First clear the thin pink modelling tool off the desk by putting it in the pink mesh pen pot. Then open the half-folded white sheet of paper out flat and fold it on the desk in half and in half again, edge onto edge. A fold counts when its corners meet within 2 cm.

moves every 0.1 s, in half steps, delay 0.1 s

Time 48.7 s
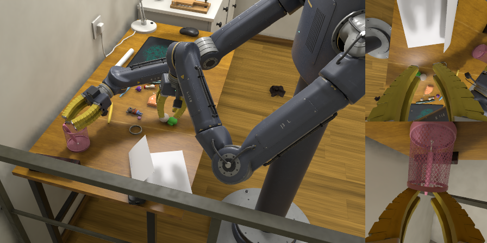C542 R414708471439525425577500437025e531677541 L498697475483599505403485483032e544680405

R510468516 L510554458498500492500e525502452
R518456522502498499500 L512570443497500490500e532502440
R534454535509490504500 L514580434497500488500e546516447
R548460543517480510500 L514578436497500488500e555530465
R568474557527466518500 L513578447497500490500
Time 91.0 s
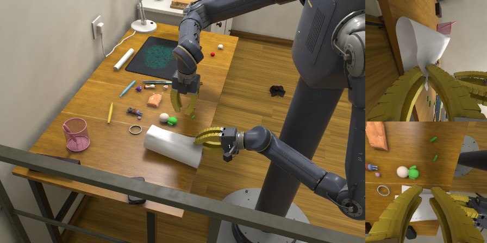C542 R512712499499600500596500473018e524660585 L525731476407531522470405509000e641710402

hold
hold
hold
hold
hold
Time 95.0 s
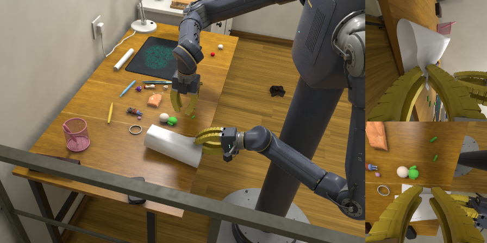C542 R512712499499600500596500473018e524660585 L525731476407531522470405509000e641710402

R487496443500504500540 L503500503500506500500
R482494424502506499540 L505500505500508500500
R479492412500508500500e479494412 L506500507500510500500
R482492416500508500500e487498417 L506500507500510500500
R486494438500506500500 L505500505500508500500
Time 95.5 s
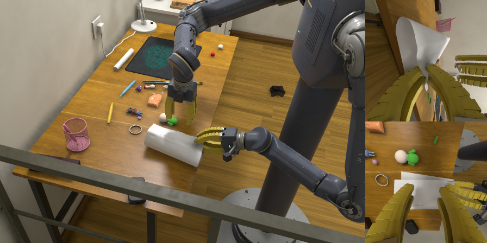C542 R508711482500600500595500468066e518658565 L526731477409531527471405511000e639709398

R489496459
R495500483498502501500 L502500501500502500500
hold
hold
hold
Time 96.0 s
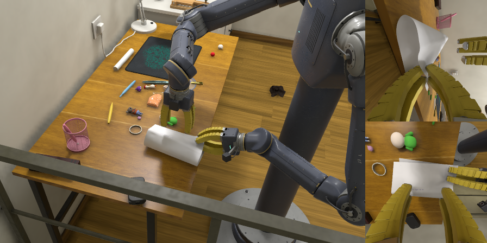C542 R506710475500600500594500465067e518657560 L527731478410531530471405511000e639709397

hold
hold
hold
hold
hold
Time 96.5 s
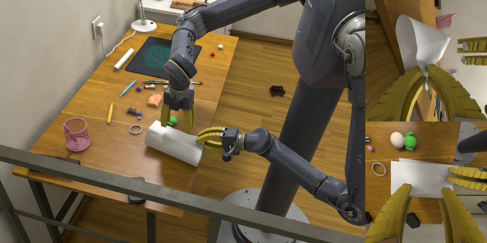C542 R506711475500600500594500466067e518658560 L527731477410531530471405511000e639709397

hold
hold
hold
hold
hold
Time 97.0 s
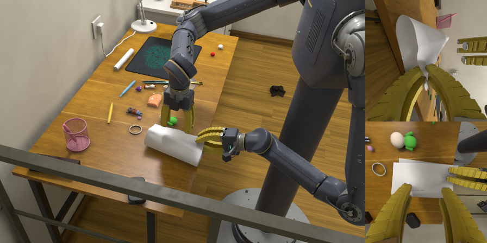C542 R506711475500600500594500466067e518658560 L527731478410531530471405511000e639709397

hold
hold
hold
hold
R497500497
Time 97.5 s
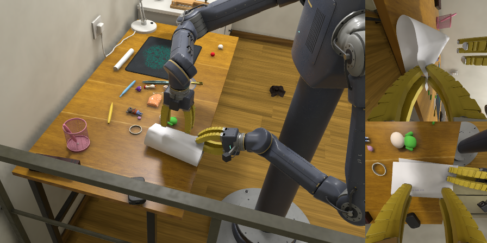C542 R506711475500600500594500466067e518658560 L527731478410531530471405511000e639709397

R492510484
R484522469500502500500
R478540454500504500500
R475550451501504502500
R484558463
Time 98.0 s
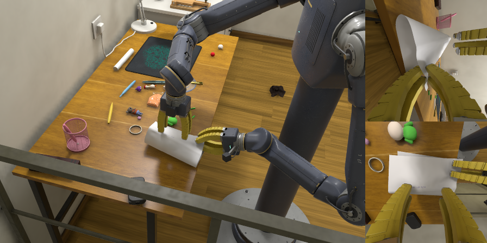C542 R503715469501600500593499464067e519660554 L527731478410531530471405511000e639709397

R491560480e528542474
R496562491
R497560490
R498554492 L500502500
R497546495 L500504500
